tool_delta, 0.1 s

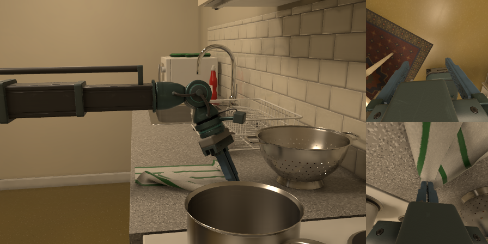R 123 332 773, 39 90 -19, 58 -9 81, 2. L -1076 354 1416, 0 100 0, 99 0 14, 80. Camera 361, 0 22 98, 100 1 0

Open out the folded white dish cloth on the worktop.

R500500512509513500503 L500500500500500500500
